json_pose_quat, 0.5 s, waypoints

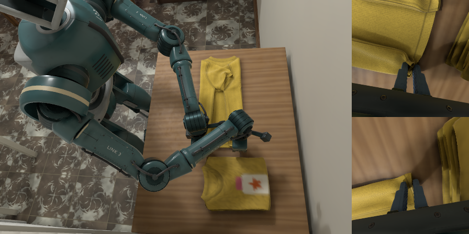R 545 -176 16, 4 2 -100, -2 -100 -2, 13. L 406 -170 16, 4 5 -100, -2 -100 -5, 12. Base. Camera 476 -500 921, -18 43 -89, 98 8 -16
{"right": {"position": [0.545, -0.176, 0.016], "rotation": [0.011, -1.000, 0.012, -0.021], "gripper": 0.013}, "left": {"position": [0.406, -0.170, 0.016], "rotation": [0.023, -1.000, 0.010, -0.018], "gripper": 0.012}, "base": [0.000, 0.000, 0.000]}

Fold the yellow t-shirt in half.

{"right": {"position": [0.545, -0.173, 0.012], "rotation": [0.006, -1.000, 0.012, -0.018], "gripper": 0.006}, "left": {"position": [0.406, -0.166, 0.013], "rotation": [0.023, -1.000, 0.006, -0.017], "gripper": 0.006}}
